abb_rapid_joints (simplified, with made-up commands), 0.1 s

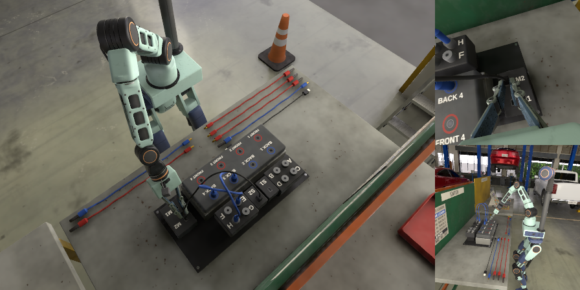R joints 47 37 12 111 58 13 -93, 542 -282 113, 52 -2 -85, 0 -100 2, 14. Torso joints 381. Base. Camera 881 -370 1161, -39 31 -87, 63 78 -1
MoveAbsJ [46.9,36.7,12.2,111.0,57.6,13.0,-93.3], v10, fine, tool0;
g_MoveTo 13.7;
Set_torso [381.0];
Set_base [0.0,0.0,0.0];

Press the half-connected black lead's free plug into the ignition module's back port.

MoveAbsJ [47.3,37.2,12.8,110.9,57.9,12.4,-93.8], v30, fine, tool0;
g_MoveTo 6.9;
Set_base [-0.2,0.1,0.0];
